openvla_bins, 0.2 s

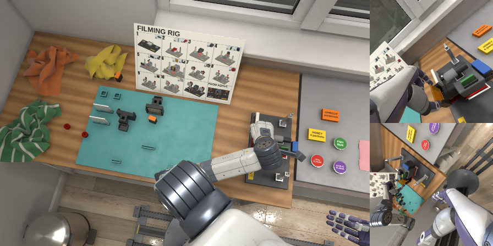R 458 282 812, -94 -33 7, 4 8 100, 96, tips 15 -12 123, 21 106 124, 4 106 125, -13 107 122, -28 104 102. L 280 57 1031, 1 30 95, -18 94 -30, 28, tips 16 -16 125, 15 -74 126, 7 -45 62, -10 -43 56, -22 -41 51. Base. Camera 1139, 0 -31 -95

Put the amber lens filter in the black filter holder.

128 128 128 128 128 128 255 128 128 128 128 128 128 128 128 128 128 128 128 128 128 128 128 129 131 128 128 128 34 128 128 128 128 128 128 128 128 128 128 128 128 128 128 128 128 128 128
